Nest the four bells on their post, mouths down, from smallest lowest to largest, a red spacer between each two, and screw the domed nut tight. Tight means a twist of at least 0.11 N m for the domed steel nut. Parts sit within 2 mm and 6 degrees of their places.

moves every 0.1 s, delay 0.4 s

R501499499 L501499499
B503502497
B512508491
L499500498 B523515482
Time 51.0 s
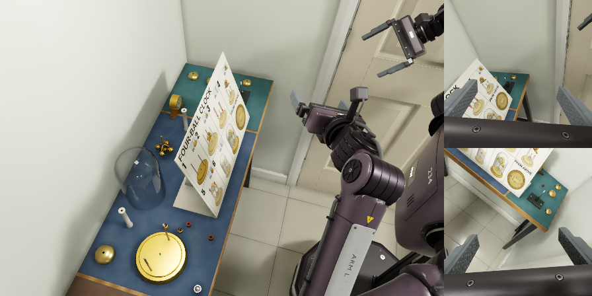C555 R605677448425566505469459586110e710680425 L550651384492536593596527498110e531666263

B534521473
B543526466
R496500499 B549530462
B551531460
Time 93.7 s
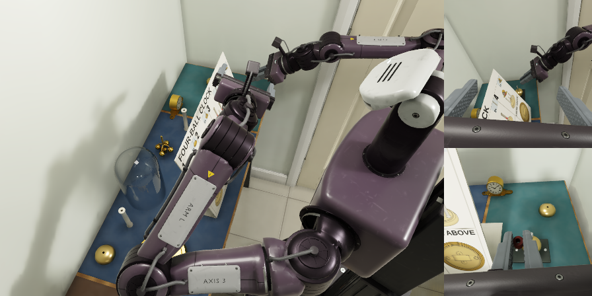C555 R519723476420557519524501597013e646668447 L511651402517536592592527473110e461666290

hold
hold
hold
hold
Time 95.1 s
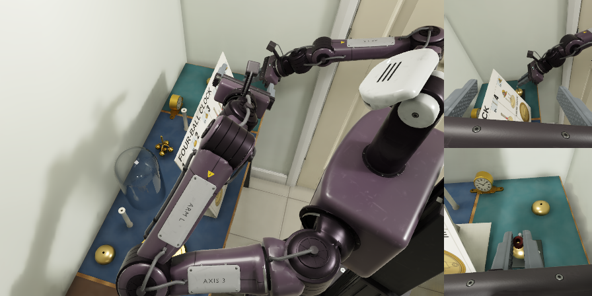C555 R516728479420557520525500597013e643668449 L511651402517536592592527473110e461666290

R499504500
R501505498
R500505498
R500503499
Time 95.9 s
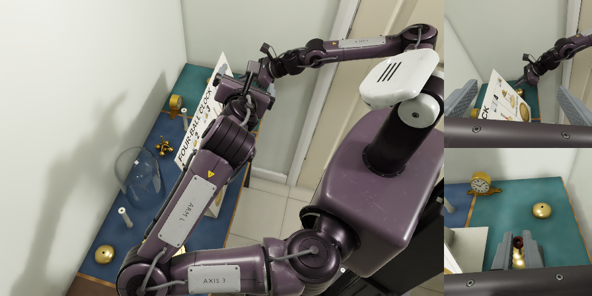C555 R511732480420557520525500597013e638668452 L511651402517536592592527473110e461666290

R500517499
R499518499
R500514498
R500507498
hold
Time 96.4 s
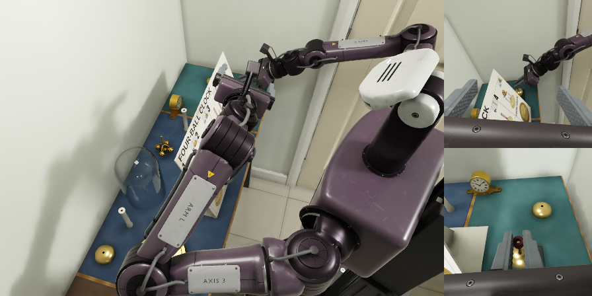C555 R512735480421557520525500597013e637669452 L511651401517536592592527473110e461666290

hold
hold
R500499499
R500499499500500500540
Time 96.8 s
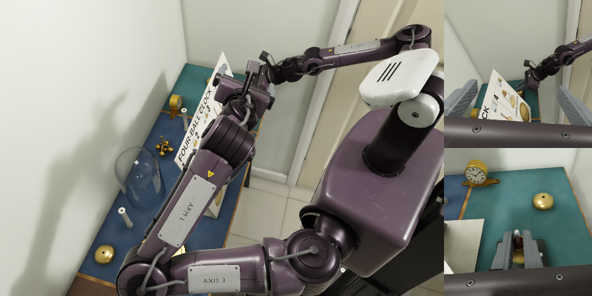C555 R511740480421557520525500597013e635670453 L511651402517536592592527473110e461666290

R500498498500500500540
R500497498500500500540
R500497499500500500540
R503494499500500500537
R507486499
R504477503500501498500
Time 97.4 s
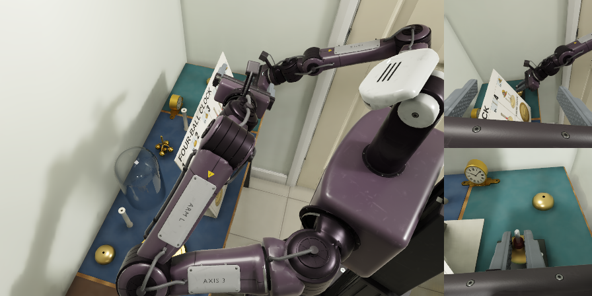C555 R511740480421557520525500597031e635670453 L511651402517536592592527473110e461666290

R495470508499503495500
R483474516498504494500
R472486524498504493500
R467499527498504492500e450493517
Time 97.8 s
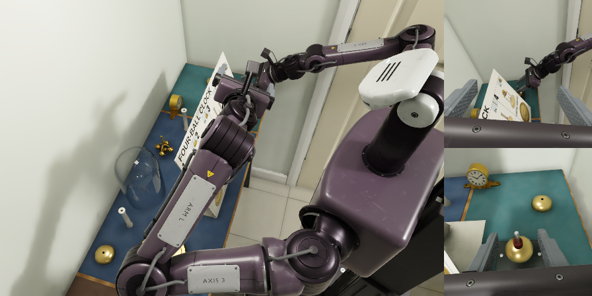C555 R513734481421558520525500597067e638669452 L511651402517536592592527473110e461666290

R467510527498505492500e445494514
R470518524498505493500e448500510
R476524519498504494500e453504506
R483523513499503496500
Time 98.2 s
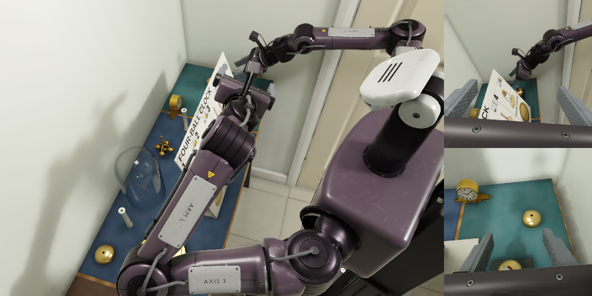C555 R502728491429567523531501595068e624666457 L511651402517536592592527473110e461666290

R490518507
R496511503501500499500
hold
R501500499500500500500
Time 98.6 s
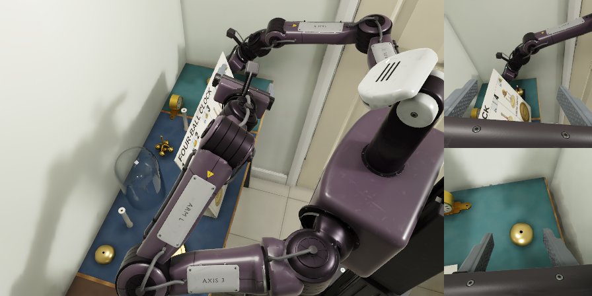C555 R491737500437574524537501593068e604667460 L511651402517536592592527473110e461666290

hold
hold
R495508499
R491518500
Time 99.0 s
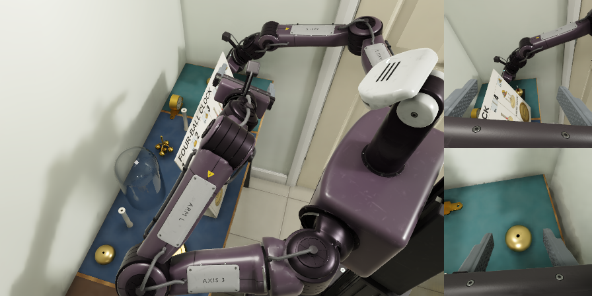C555 R490741502438574524537500593068e602668460 L511651401517536592592527473110e461666290

R491522500
R493521500
R495518500
R497514500
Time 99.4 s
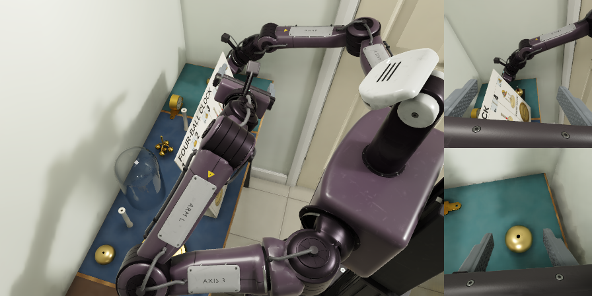C555 R488745502438574524537500593068e599670460 L511651401517536592592527473110e461666290

R498508499
hold
hold
hold
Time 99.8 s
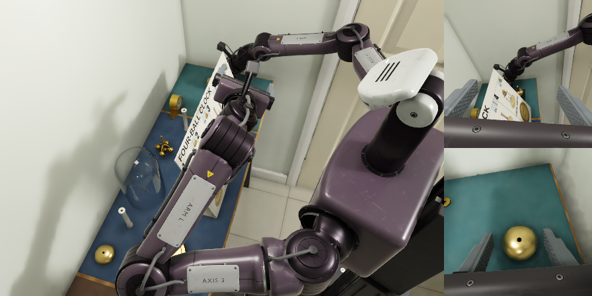C555 R485754502438574524537501593068e594674459 L511651402517536592592527473110e461666290

R500499499500500500474
hold
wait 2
R500499499500500500500
hold
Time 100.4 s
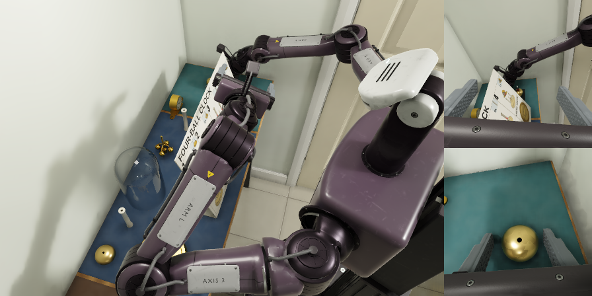C555 R485754503438574525537500593065e594674459 L511651401517536592592527473110e461666290

R502495498
R504489498
R505482498
R506478497
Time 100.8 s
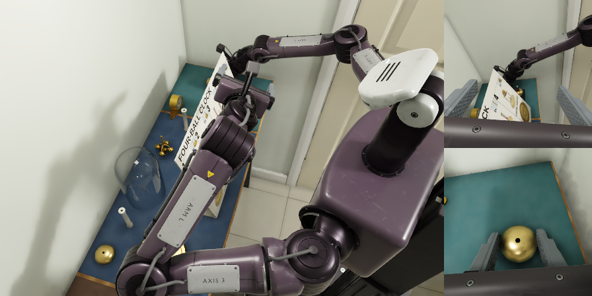C555 R484754503438574525537500593050e593674459 L511651401517536592592527473110e461666290

R505479496
R505484497
R503490498
R501495499
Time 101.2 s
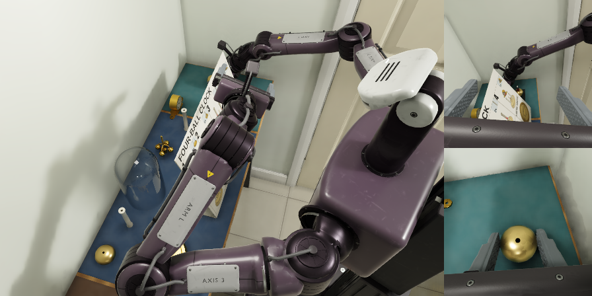C555 R486748502438574525537500593050e597671460 L511651402517536592592527473110e461666290

hold
hold
R505487496
R511474493
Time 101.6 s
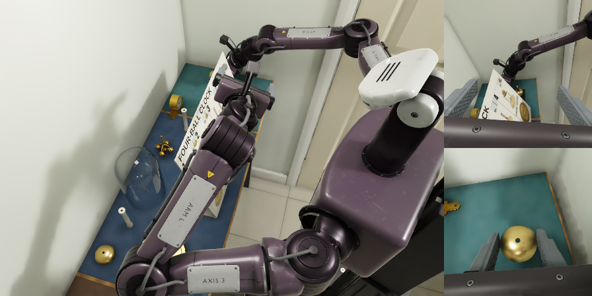C555 R488743501438574525537500593050e599669460 L511651402517536592592527473110e461666290

R519465487
R526462480
R531465474e533488497
R533473470e534492495
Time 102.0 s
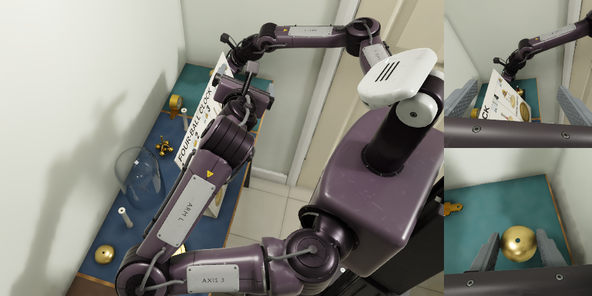C555 R491736500438574525537500593050e603667460 L511651402517536592592527473110e461666290

R533490468e534500493
R530505469e528503493
R520516479e518505495
R509521489
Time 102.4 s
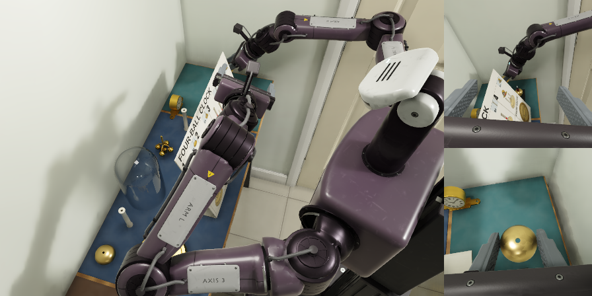C555 R502724490438574525537500593050e619663458 L511651401517536592592527473110e461666290

R503521495
R501516498
R501508498
R501501498
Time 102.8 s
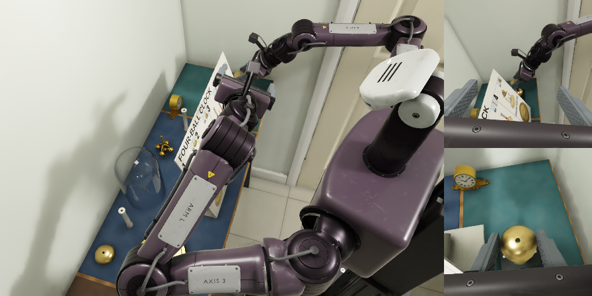C555 R511729481438574525537500593050e629665456 L511651401517536592592527473110e461666290

hold
hold
R500504499
R500507500
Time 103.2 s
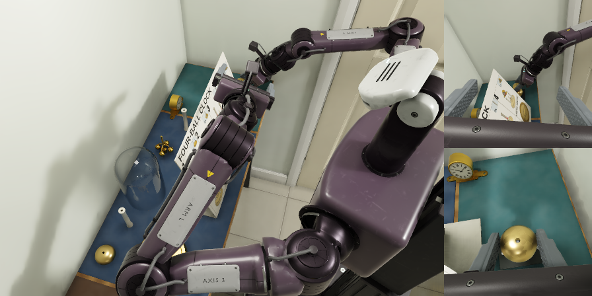C555 R512734481438574525537500593050e629666456 L511651402517536592592527473110e461666290

R500505499
hold
hold
R501498499
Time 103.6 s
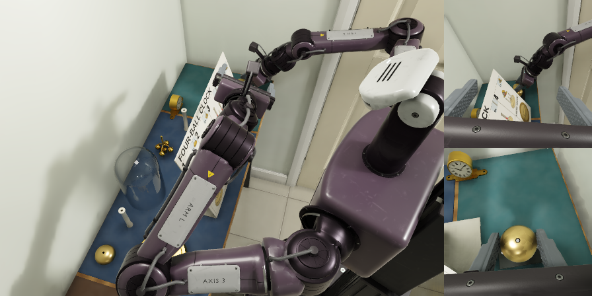C555 R512736481438574524537500593050e628666456 L511651402517536592592527473110e461666290

R501499499
R500504499
R500510500
R500511500
R501509500
R501504500
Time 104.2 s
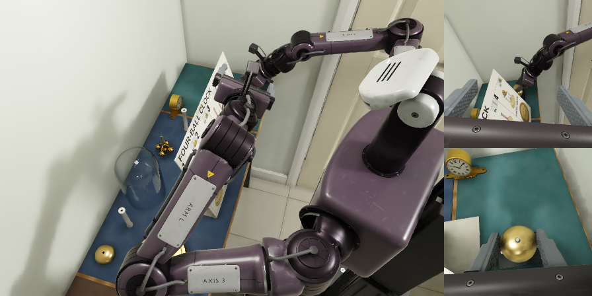C555 R512737481438574525537500593050e628667456 L511651401517536592592527473110e461666290

hold
hold
R501499500500500500518
R501498500
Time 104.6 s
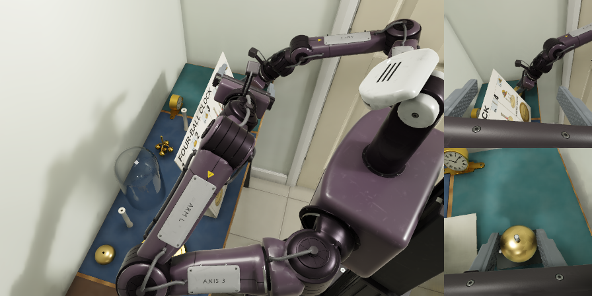C555 R512741481438574524537500593050e627668456 L511651401517536592592527473110e461666290

R501497500
R501495499
R503488498
R506480496
R511470494
R517463492
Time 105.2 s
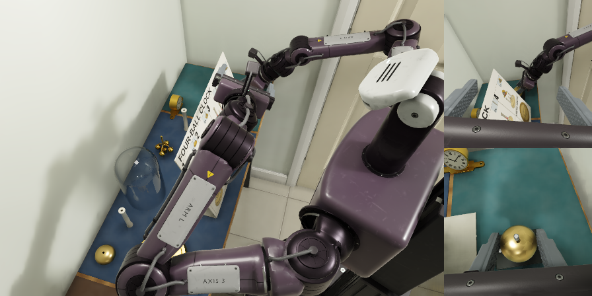C555 R512741481438574524537501593062e628667456 L511651402517536592592527473110e461666290

R521459492
R523460493
R521465494
R519471494
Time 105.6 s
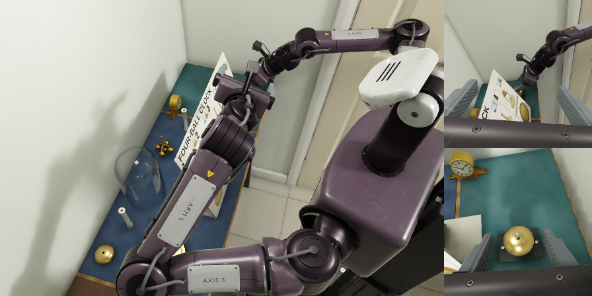C555 R518726479437574525537500593068e634666453 L511651402517536592592527473110e461666290

R514478495
R509484496
R505492497
hold
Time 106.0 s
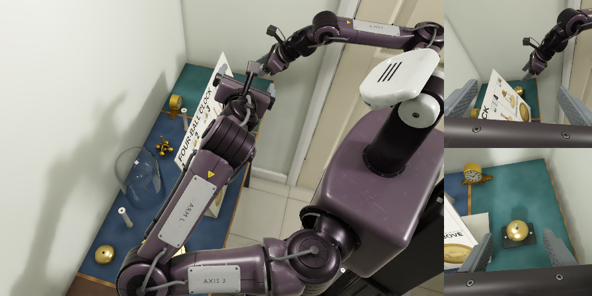C555 R526713476437574525537500593068e643665449 L511651402517536592592527473110e461666290

hold
R500499499
R500496499 L501496498
R500490498e498491502 L501490498e500492500
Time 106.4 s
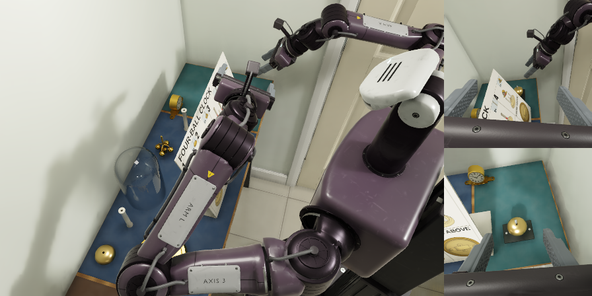C555 R528709476438574524537501593068e645666448 L511651402517536592592527473110e461666290

R501484498e498483501 L500484498e500485499
R501479498e498479501 L500480498e500481500
R501476498e497479502 L501476498e500479502
R500474499e497479502 L501474498e500478502
R500477499e497479502 L500477498e500480501
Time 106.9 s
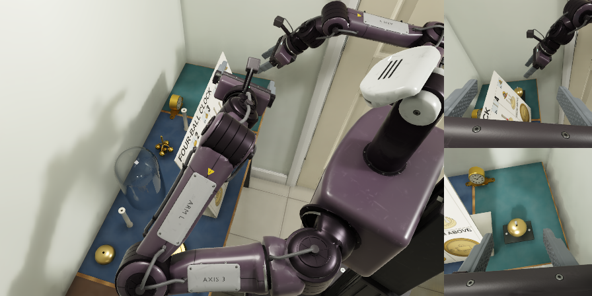C555 R528705476438574524537500593068e645662448 L511647402517536592592527473110e461662290

R500479498e497479502 L500479498e500481500
R500479498e497479502 L500480498e500481500
R500479498e498479502 L500480498e500481500
R500479499e498479501 L500479498e500481500
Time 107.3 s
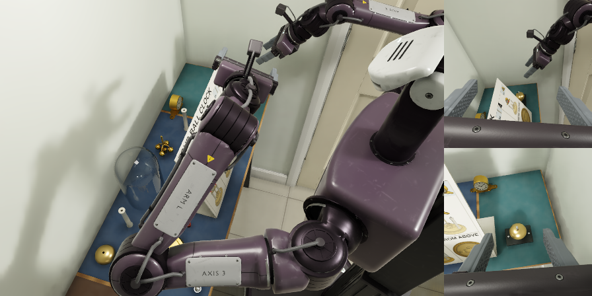C555 R529694476438574524537500593068e645653448 L511636402517536592592527473110e461652290

R500479499e498479501 L500479498e500480500
R501479498e498479501 L500479498e500480500
R501478498e498479501 L501479498e500480500
R500478498e497479502 L501479498e500480500
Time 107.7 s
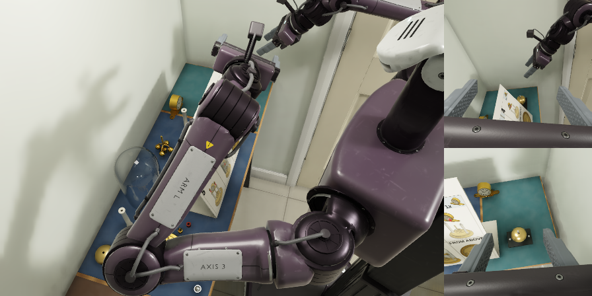C555 R528686476438574524537500593068e645643448 L511628401517536592592527473110e461643290

R500479499e497479502 L500480498e500481500
R500479499e498479502 L500479498e500481500
R500480498e498479501 L500480498e500481500
R501483498e498479501 L501483498e500483499
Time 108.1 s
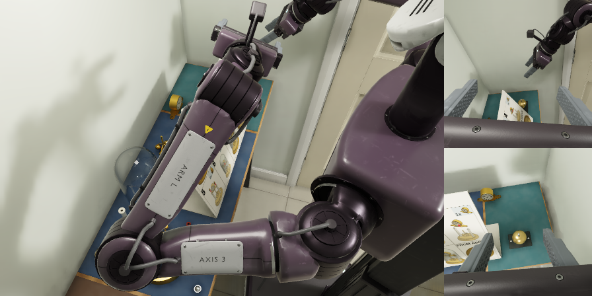C555 R528676476438574524537501593068e645634448 L511617402517536592592527473110e461634290

R501488498e499484501 L501489498e500488499
Re498492501 L501495498
hold
hold
